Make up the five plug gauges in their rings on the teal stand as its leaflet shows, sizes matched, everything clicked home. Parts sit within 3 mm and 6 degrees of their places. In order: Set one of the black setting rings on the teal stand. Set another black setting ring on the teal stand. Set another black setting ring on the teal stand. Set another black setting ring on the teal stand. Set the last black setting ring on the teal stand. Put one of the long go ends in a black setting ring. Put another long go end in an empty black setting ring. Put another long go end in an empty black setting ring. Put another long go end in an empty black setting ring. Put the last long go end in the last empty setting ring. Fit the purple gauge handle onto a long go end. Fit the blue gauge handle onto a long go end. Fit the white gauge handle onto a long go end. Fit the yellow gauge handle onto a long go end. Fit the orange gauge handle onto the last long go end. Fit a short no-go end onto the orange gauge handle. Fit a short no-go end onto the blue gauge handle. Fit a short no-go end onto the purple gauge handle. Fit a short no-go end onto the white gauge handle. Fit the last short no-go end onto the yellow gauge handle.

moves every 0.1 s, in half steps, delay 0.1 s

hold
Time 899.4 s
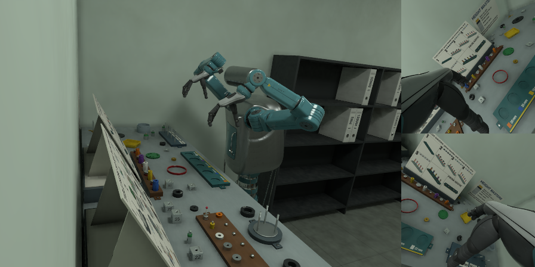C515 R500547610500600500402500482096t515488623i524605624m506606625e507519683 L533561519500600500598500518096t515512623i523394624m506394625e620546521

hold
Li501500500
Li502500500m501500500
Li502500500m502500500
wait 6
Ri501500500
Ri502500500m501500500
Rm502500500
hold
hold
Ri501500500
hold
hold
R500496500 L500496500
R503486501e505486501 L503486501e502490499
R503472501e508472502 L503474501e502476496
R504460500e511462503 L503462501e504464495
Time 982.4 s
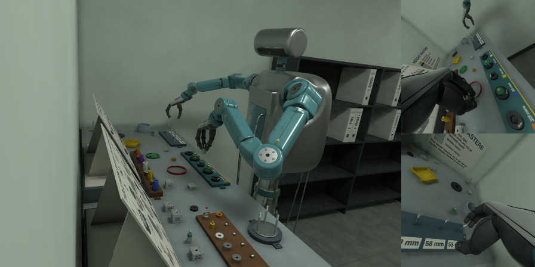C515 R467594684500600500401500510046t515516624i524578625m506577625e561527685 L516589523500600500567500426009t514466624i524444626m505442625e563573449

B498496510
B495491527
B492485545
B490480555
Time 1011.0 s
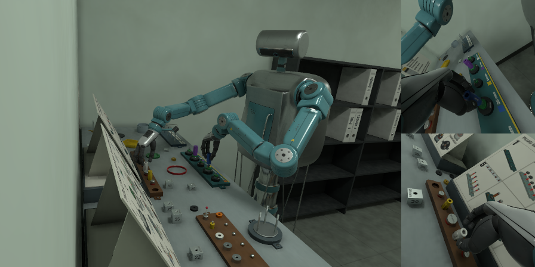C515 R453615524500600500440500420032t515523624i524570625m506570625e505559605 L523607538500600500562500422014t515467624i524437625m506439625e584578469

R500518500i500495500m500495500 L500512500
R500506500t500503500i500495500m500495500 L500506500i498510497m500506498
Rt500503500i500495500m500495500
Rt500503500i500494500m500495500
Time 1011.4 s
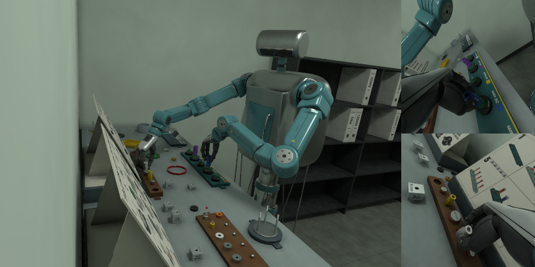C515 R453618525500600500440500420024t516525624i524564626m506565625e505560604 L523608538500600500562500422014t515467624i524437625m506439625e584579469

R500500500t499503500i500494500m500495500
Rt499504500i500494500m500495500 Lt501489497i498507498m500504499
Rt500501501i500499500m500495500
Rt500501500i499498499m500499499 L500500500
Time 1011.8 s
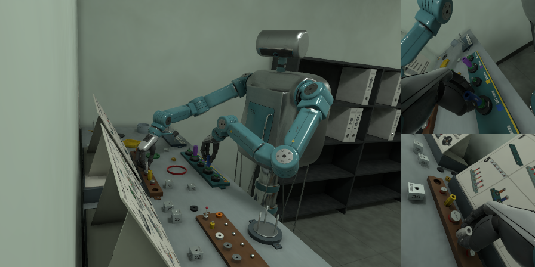C515 R453618524500600500440500420016t515528624i525558626m506559626e505560605 L523608538500600500562500422014t515467624i524437625m506439626e584579469

Rt501508498i499495498m500497498 L500506500
Rt501515496i498493498m500495497 L500512500
Rt501513496i499494498 L500512500
Rt501513497i499493498m500494498 L500510500
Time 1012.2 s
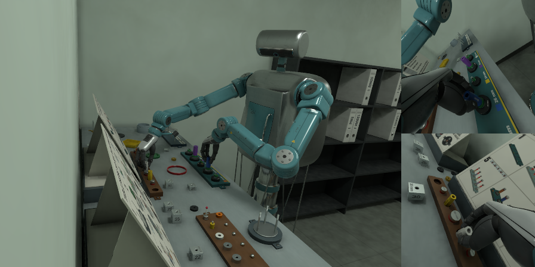C515 R453618525500600500440500420014t515529624i524558626m506559625e505560605 L523610539500600500562500422015t515467624i523437625m506439626e585579469

Ri499492498 L500510500m500505498
Lt501486496i499508498
Rt502514496m499493497 L502510499t501484495i499509497m500506498
Lt502483495
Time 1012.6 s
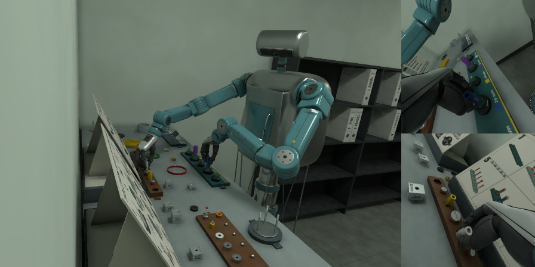C515 R453618524500600500440500420013t515529624i525557626m507559626e505560605 L523610539500600500562501422014t515468624i524438625m506440625e585579469

hold
L500508500
hold
hold
R500482500 Lt501491498i499504499m500503499
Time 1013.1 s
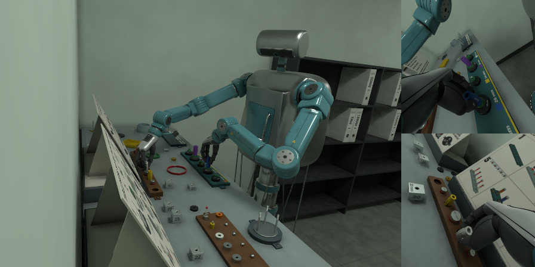C515 R453618524500600500440500420013t515530624i525557626m506559626e505560605 L523610538499600500562501422014t515468624i524438625m506440625e585579469

R501460502 L502506499t500499500i500501500m500501500
R508442505 L502504499t500501500i500499500m500499500
R519434512500496500500e481476535 L500498500t500501500i500498500m500498500
R537434522502490499500t502514496i498492497m500492497 L501484502t500502500i500498500m500497500
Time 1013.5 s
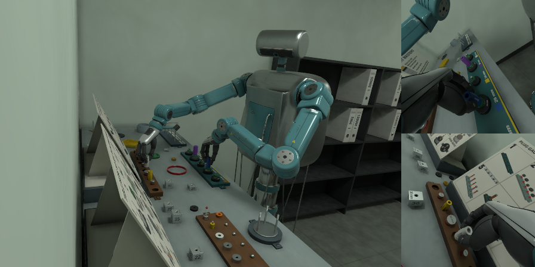C515 R454608525500600500441499419013t515530624i525557626m506559626e504558607 L523610538500600500562500422017t515470625i524437625m506439625e585579469

R552440536502484499500t502516495i497491496m500492496 L498468501t500502500i500497500m500497500
R565454545499478498500t502517495 L490464495t500508499i500492500m500491500
R570464553499474498500 L477470486500498500500t501510499i500489500m500488500
R574472565501472497500 L453480473500490500500i500493500
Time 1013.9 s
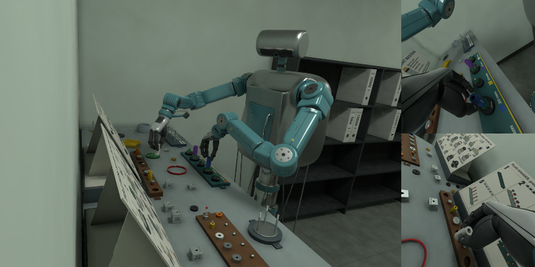C515 R466597533499600499452499413013t515529624i524557625m506558625e501555620 L521604538500600500562500422029t515475624i524431625m506432625e583577468

R578478574502470499500 L436488464500480500500i500497500
R576486583502468499500 L431492460500470500500
R570490588501468497500 L435496462500464500500
R562496594501468497500 L436498464498462501500
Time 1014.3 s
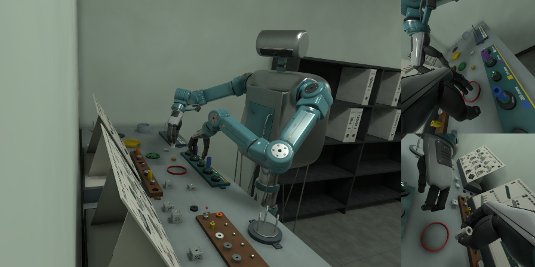C515 R481592549499600500472499404013t515529624i524557625m506558625e504554640 L508602530500600500575500433041t515481624i524426625m506425625e578574469

R555498598501468497500 L436498464498462501500
R548502602501468497500 L438498463500462500500
R541506606501468497500 L438500463500462500500
R532512607502468499500 L438502463498462501500
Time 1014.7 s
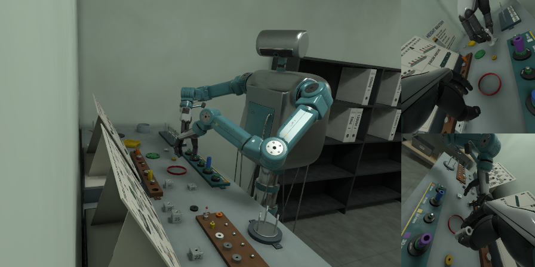C515 R493592570499600500495500400013t515529624i524557625m506558625e512549660 L495601522501600500590499457041t515481624i524426625m506425625e574573472

R526520604502470499500 L436500464499462503500
R517528590499480498500 L436500464499462503500
R510534571499488498500 L436502464498462501500
R504536545t502515496i499493498m499493497 L436504464498462501500
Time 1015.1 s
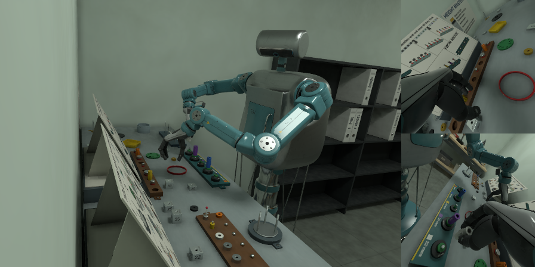C515 R498596591500600499512500401013t515529624i524557625m506558625e523540676 L481602514501600500599499484041t515481624i524426625m506425625e568571477

R499530522502498499500t502512497i499494498m500494498 L436506464499462503500
R500518507 L435510462499466503500
L438514463498474501500
Rm499494497 L453516473498486501500
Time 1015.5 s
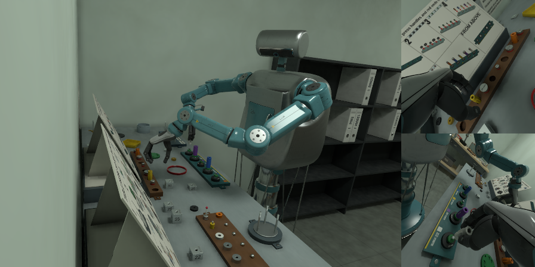C515 R498602595500600500514500401013t515529624i524557626m507559626e526539679 L467603506500600500599500510041t515481624i524426625m506425625e560566484

L472518484
L489512493
hold
hold
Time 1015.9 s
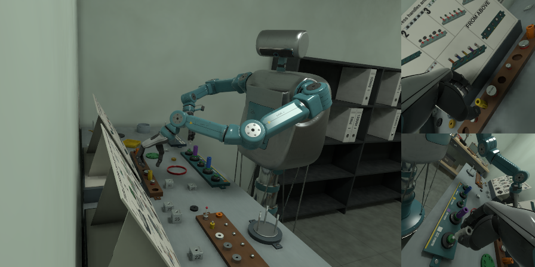C515 R498602595500600500514500401013t515529624i524557626m506558625e526539679 L462606503500600500599500514041t515481624i524426625m506425625e556562488

L501502502500498500500
hold
L500500500
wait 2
R500512500 L500516500t500496500i500504500m500505500
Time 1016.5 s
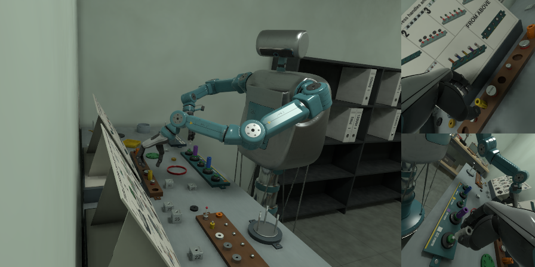C515 R498602595500600500514500401013t515529624i524557626m506558625e526539679 L462606503500600500599500515041t515481624i524426625m506425625e556563488

R503524501 L498534501
R503528501 L498548501t500496500i500504500m500505500
R502524499 L500548500t500497500i500504500m500505500
R500518500 L502534499t500497500i500504500m500505500
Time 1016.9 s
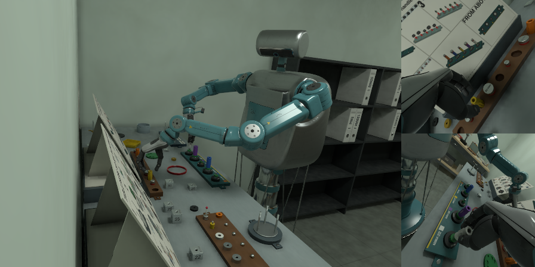C515 R498606595500600500514500401013t515529624i524557626m506558625e526540679 L461613503500600500599500515033t516477624i524430625m506430625e556564490

R500512500 L500518500i500504500m500505500
Lt499497500i500504500m500505500
Lt499497500i500504500m500505500
L500500500t500497500i500504500m500505500
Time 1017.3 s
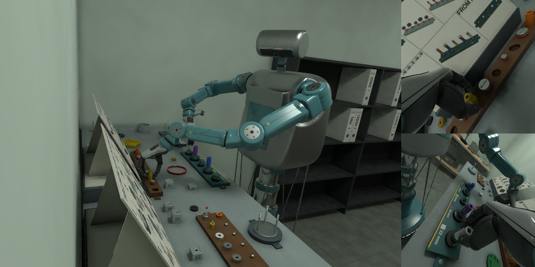C515 R498608595500600500514500401013t515529624i524557626m506558625e526541678 L462618503500600500599500515024t515474624i524435625m506436625e557565491

Lt500497500i500505500m500505500
Lt500497500i500505500m500505500
Lt500496500i500505500m500505500
R500502500 Lt500501500i500505500m500500499
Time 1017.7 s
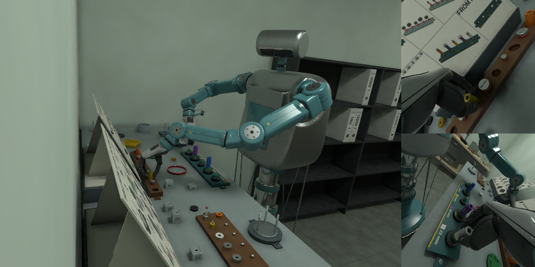C515 R498608595500600500514500401013t515529624i524557626m506558625e526541678 L462618503500600500599500515015t515471624i524440625m506442626e557565491

R500506500 Li500505500m500500499
R500510500 Li500505500
R500512500 Lt500496500i499501500m500501500
R500510500 Lt501491499i499502499m500503499
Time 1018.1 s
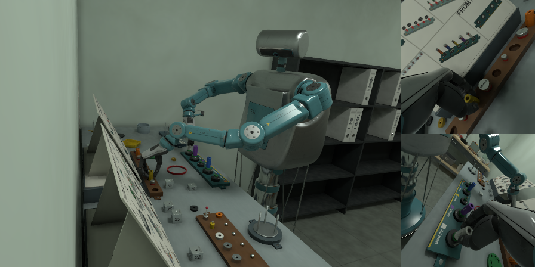C515 R498610595500600500514500401013t515529624i524557626m506558625e526542678 L462618503500600500599500515014t515472624i524446626m506442625e557565491

R501510502t501514496 Lt501491498i499502498m500504498
R501510502t501515496i499493498m500494498 Lt501491498i499505498m500505498
Rt501517495m500493498 Lt500490497m500506497
Ri498492497m500493497 Li499506498
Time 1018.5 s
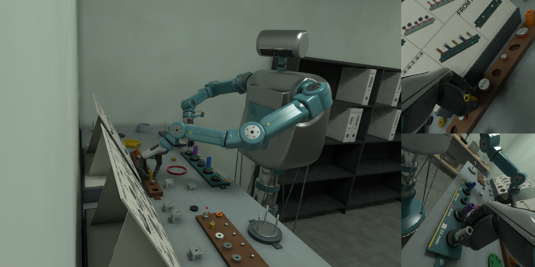C515 R499610595500600500514500401013t516530624i524557625m506558625e526542678 L462618503500600500599500515011t515469624i524445625m506443625e557565491

Rm500492497 Lt500489497i498506498m500507498
hold
hold
hold
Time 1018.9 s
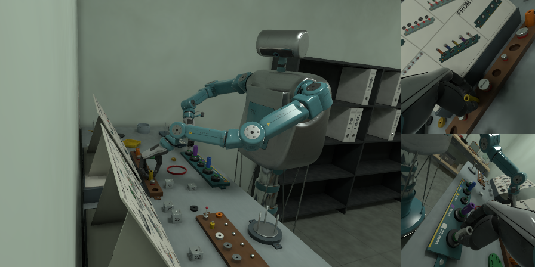C515 R499610595500600500514500401012t516530624i524556625m506558625e526542678 L462618503500600500599500515010t515469624i523446625m507443625e557565491

Rt500513496i499495498m500494498 L500482500
R499506503t500504499i500498499m500498499 L499460503e499490482
R499504503t500499500i500501500m500501500 L501442509500502500500
R501500502t500499500m500501500 L505436520500506500500
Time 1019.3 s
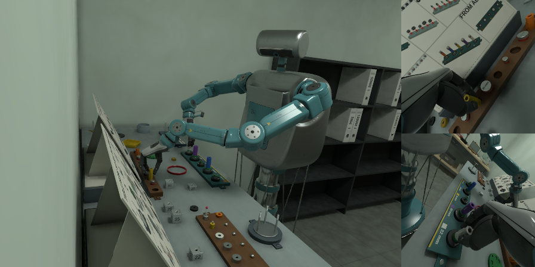C515 R498610595500600500514500401013t516530624i524557625m507558625e526542678 L462613503500600500599500515010t515470624i523446625m507443626e557564489

R501484502t500498500i499502500m500502500 L511434540502514499500
R497468499t500498500i500502500m500502500 L518440557502524499500
R491458496t500495500i500507500m500507500e496484500 L525450569500532500500t501487497m499507496
R480458491t500490500i500514500m500512500e490490495 L533462578499536498500t501486496i499506498m499508496
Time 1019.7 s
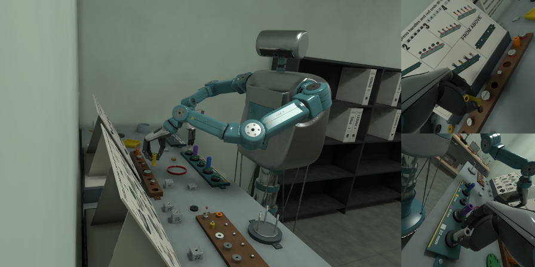C515 R498607595500600500514500401018t516527624i524559625m506561625e526541678 L464600511500600500600500505010t515470624i523446625m507443626e556562487

R458464481500508500500t500490500i500514500m500513500e481504484 L541472583499538498500t501484495i499507497m499509495
R436474471500516500500t500494500i500510500e471516471 L545480582502538499500t501483495
R420482464500524500500t500499500 L552486578502540499500
R415488460500532500500 L560490576502540499500
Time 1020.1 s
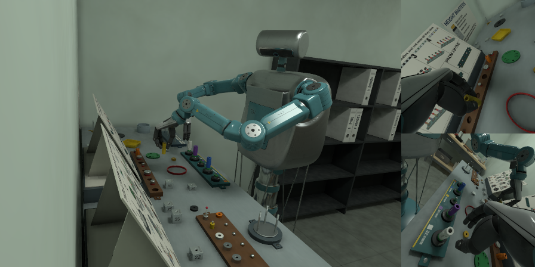C515 R490599591500600500509500400042t516517624i524574626m507575625e522541675 L472593528500600500597500477009t515469624i524447625m507444625e557563488

R413492461500536500500 L569494571500540500500
R412494462500536500500 L573498566500540500500
R411498461499536503500 L576502556501538497500
R411502461499538503500 L581506552501538497500
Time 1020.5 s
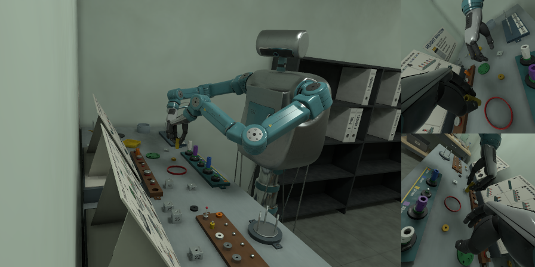C515 R471597583501600500484500401043t516518624i524576626m507576625e514547665 L487591544499600499586501450009t515469624i524447625m507444625e560567488

R412504460501538502500 L585512547502540499500
R412506460501536502500 L586518541502538499500
R412512460499536503500 L580528531501528497500
R414518463499534503500e472504431 L565536522499518498500
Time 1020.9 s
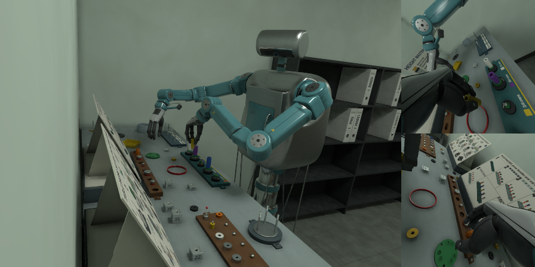C515 R452598575501600500458501409043t516518624i524576626m507576625e507550651 L505594554499600500569501427009t515469624i524447625m507444625e565572486

R426524468501526502500 L541536513500510500500
R441528475501518502500 L518530506t501486495i499504498m499508496
R465532484 L505518501t500488497i499503499m499507497
R482528494500502504500
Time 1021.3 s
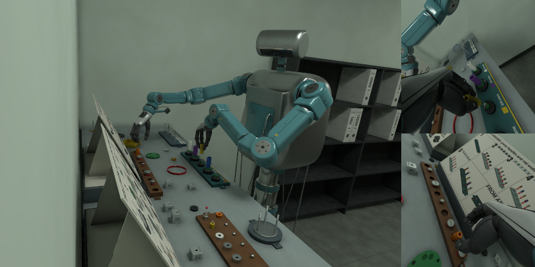C515 R437603567502600500441501419043t516518624i524576626m507576625e501551636 L514601557499600500562500422009t515469624i524446625m506444625e570577485

R495518499
R498506501
hold
hold
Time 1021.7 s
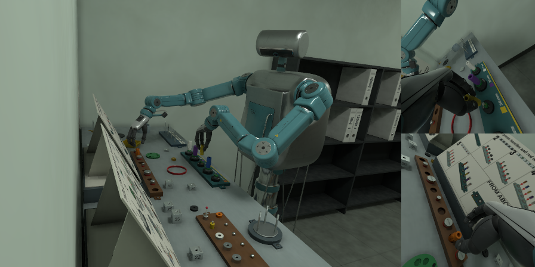C515 R434606567500600500441500420043t516518624i524576626m507576625e501553633 L514602557500600500562500422010t515469624i524446625m506443625e570578485

hold
R500500500
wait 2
R500516500t499506500i500494500m500495500 L501512502
R500534500 L502524503
R500548500t500505500i500494500m500495500 L501528502
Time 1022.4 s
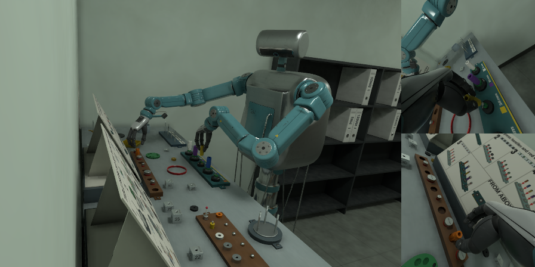C515 R434609567500600500441500420037t515521624i524572626m507573625e502553633 L514603558500600500562500422010t515469624i524446625m506443625e571578485

R500548500t500504500i500494500m500495500 L500524500
R500534500t500504500i500494500m500495500 L500518500
R500518500t500504500i500494500m500495500 L501512502
R500506500t500504500i500494500m500495500
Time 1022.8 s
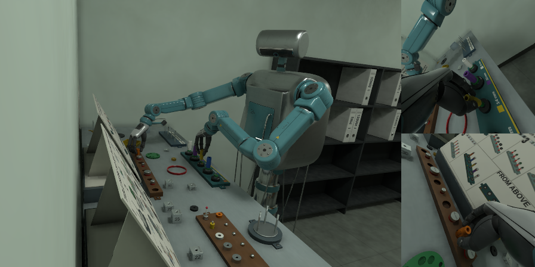C515 R434617567500600500441500420025t515526624i524565626m506567625e503557630 L514608558500600500562500422010t515469624i524446625m506443625e572580485

Rt500504500i500494500m500495500 L500502500
Rt500505500i500494500m500495500
Rt500505500i500494500m500495500
R500502500t500499500i499499499m500495500
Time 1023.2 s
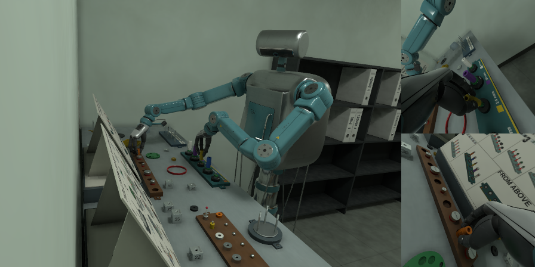C515 R434617567500600500441500420015t515530625i525559626m506561626e503557630 L514608558500600500562500422010t515469624i524446625m506443625e573580485

Rt500502500i499498499m500499500
Rt501509497i499494498m500498498
Rt502516495i499491497m500496497 L500506500
Ri498491498m499495498 L500512500
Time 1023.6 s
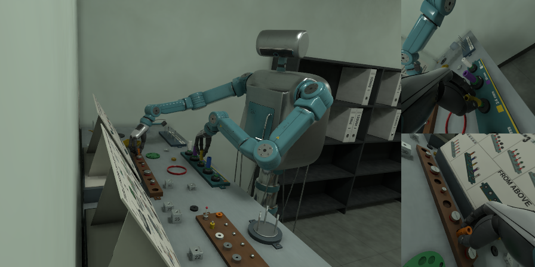C515 R434618567500600500441500420013t515531625i524558626m507559625e503557630 L514608558500600500562500422010t515469624i524446625m506443625e573580485

Rm499494498 L500512500
L500510500
Ri498491496 L500510500t499488496m500508496
Rt502514496m500494497 L499510498t499486495i499505498m500509495
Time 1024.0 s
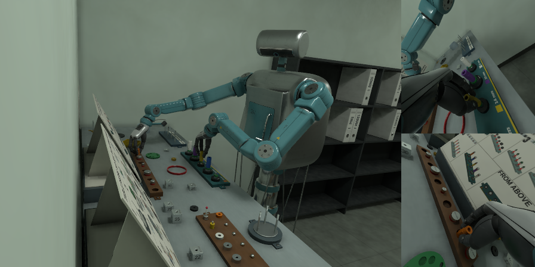C515 R434618567500600500441500420012t515531624i524558627m506559625e503557630 L515610558499600500562501422010t515469624i524446625m506443625e573580485

R498500501 Lt499484495m499510495
Rt502515496i498491497 Li499505498
Lt500483495
Rt502516495
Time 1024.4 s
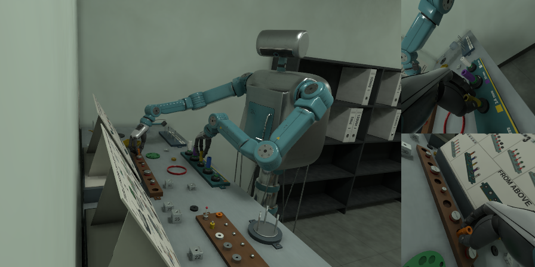C515 R434618567500600500441500420012t515531624i524557626m506559625e503557630 L514610558499600500562501422009t514469624i524447625m505444625e573580485

Rm500494497
Rm500493497
Rt502517495i498490497
hold
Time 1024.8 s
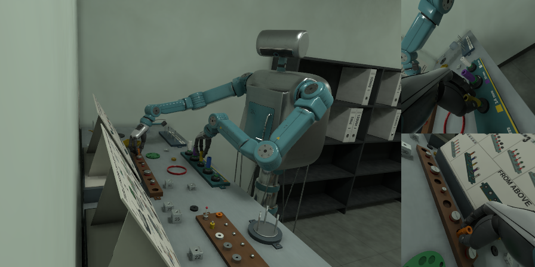C515 R434618567500600500441500420012t514532624i524557626m507559625e503557630 L514610558499600500562501422009t515469624i524447625m505444625e573580485

R500498500 Lt500487496i499503499m500507497
R500484500t503518494i498490496 Lt500496499i500501500m500503499
R501466502m499492496 L502506499t500501500i500499500m500499500
R507450503 L502504499t500501500i500499500m500499500
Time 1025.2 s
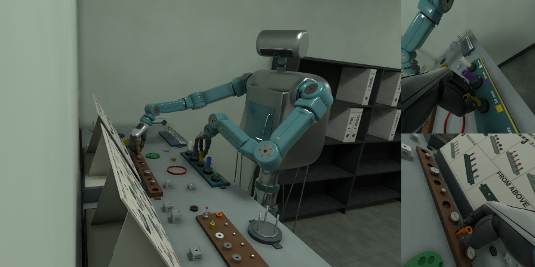C515 R434615567500600500441500420011t514532624i525557626m507559625e503557631 L514610558499600500562501422010t515470624i524446625m505443625e573580485

R515440505 L500498500t500502500i500498500m500498500
R531438509499496498500 L499482498t500502500i500497500m500498500
R549442512499492498500e507476557 L499466498t500505500i500492500m500493500
R568448515500486500500 L499456494t500510500i500484500m500487500
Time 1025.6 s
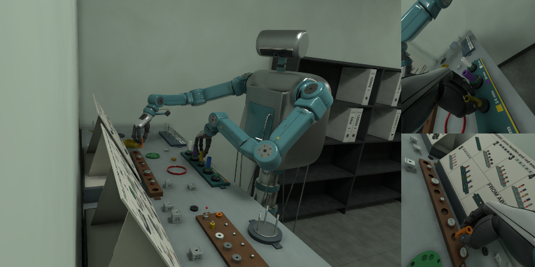C515 R439603568500600500442500419011t514532624i525556626m506559625e502553638 L514608558500600500562500422015t515472624i524443625m505440625e573580485

R583454517500482500500 L497454488t500511500i500483500m501486500
R594462513501478497500 L487458468500498500500t500507500
R600470507501476497500 L480464449499496498500t501502500
R603476500501476497500 L474470427499494498500
